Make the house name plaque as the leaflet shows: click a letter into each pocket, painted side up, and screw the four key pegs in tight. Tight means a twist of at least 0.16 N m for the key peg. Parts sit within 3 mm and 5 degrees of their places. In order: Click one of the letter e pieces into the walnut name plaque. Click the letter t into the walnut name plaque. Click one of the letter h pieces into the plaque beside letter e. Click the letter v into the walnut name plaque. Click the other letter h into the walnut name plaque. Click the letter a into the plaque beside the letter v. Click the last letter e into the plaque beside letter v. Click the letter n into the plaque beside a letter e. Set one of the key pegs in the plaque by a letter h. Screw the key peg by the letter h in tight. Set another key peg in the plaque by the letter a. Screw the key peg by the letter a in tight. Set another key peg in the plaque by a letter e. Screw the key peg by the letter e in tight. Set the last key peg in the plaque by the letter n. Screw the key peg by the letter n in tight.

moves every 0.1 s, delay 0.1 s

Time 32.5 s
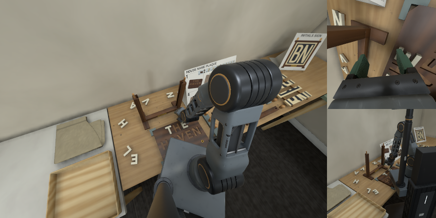C560 R533669339492587548576537447070e541545290 E517560

R558491521508483479500
R560491517504483478500
R561492512499483477500
R562493509495484478500
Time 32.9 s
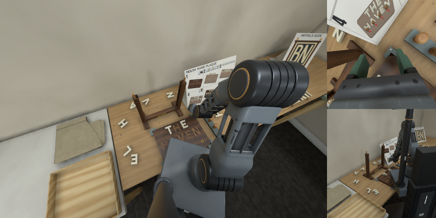C560 R555666346503584554593517468070e549544290 E517560

R560494505492484480500
R558496503489484483500
R552499501486484487500
R546503499484486491500
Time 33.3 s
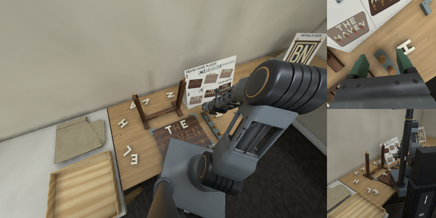C560 R582663348515589543599485496070e561545289 E517560

R543509498482486495500
R542517497480485500500
R534525497478485504500
R520530497479486506500
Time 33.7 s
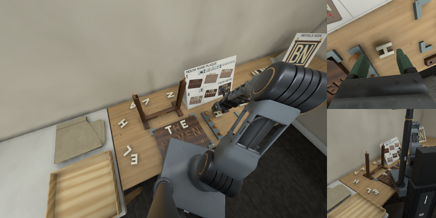C560 R597669348511597523597485518070e568549292 E517560

R509528497483490506500
R502520498488496505500
R500511499493499504500
R499504500497500502500
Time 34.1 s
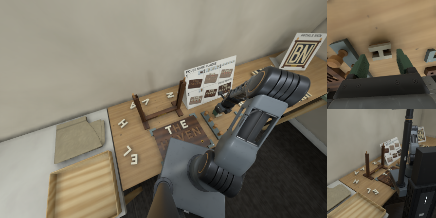C560 R601679347501600501595499531070e576560302 E517560

hold
hold
hold
R500505500
R500509499
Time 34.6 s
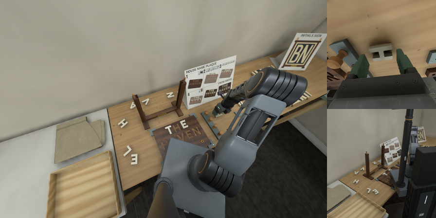C560 R601679347500600500595500531070e577562303 E517560

R500510500
R500509500
R500508500
R500505500
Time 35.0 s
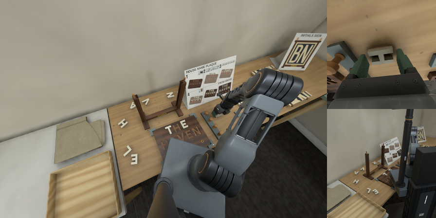C560 R601683347500600500595500531070e578564305 E517560

R500503500
hold
hold
R500499500500499500460
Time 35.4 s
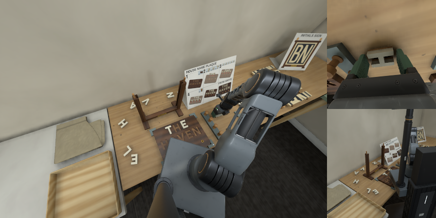C560 R601685347500600500595500531070e578565305 E517560

R500500500500499500460
R500500500500500500460
hold
R500500500500500500460
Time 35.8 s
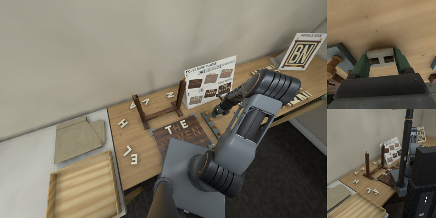C560 R601685347500600500595500532056e578565305 E517560

R500500499500500500460
R500499500500500500490
R500495500500500500490
R500491500500500500490
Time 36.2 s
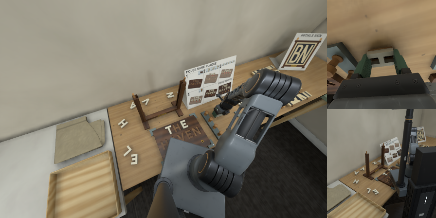C560 R601684347500600500595500532055e578564305 E517560

R500486500
R500483500
R500489500
R500496500
